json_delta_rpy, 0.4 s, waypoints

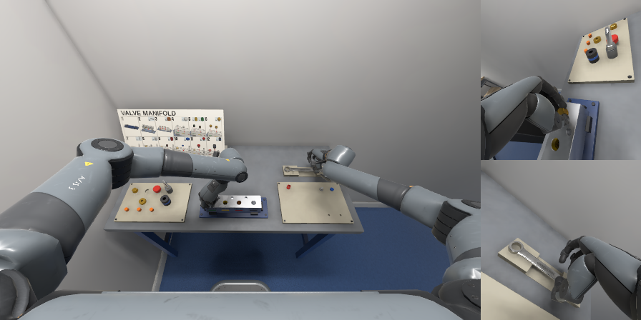R 638 -350 61, -1 0 -100, 100 0 -1, 16, tips 18 24 107, 26 69 109, 6 44 75, -13 40 66. L 455 121 70, 0 0 -100, 68 -73 0, 12, tips 17 -33 123, 25 -60 123, 6 -63 125, -14 -43 56. Base. Head 0 52. Camera 126 -1 753, 62 0 -78, 0 -100 0

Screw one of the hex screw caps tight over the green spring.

{"right": {"position": {"x": -0.4, "y": 0.0, "z": 0.5}, "thumb": {"thumb_x": 0.1, "thumb_y": 0.1, "thumb_z": -0.1}, "index": {"index_x": 0.2, "index_y": 0.0, "index_z": 0.0}, "middle": {"middle_x": 0.0, "middle_y": 0.1, "middle_z": -0.1}, "ring": {"ring_x": -0.1, "ring_y": 0.0, "ring_z": 0.1}}, "left": {"position": {"x": -2.0, "y": -1.4, "z": 1.4}, "rotation": {"roll": 0.0, "pitch": 0.0, "yaw": -5.0}, "grip": 0.00, "thumb": {"thumb_x": -1.0, "thumb_y": -3.5, "thumb_z": -1.0}, "index": {"index_x": 0.0, "index_y": 0.9, "index_z": -0.5}, "middle": {"middle_x": 0.0, "middle_y": 2.5, "middle_z": -1.0}, "ring": {"ring_x": 0.1, "ring_y": 0.0, "ring_z": -0.1}}, "head": {"pan": 0.1, "tilt": 0.0}}
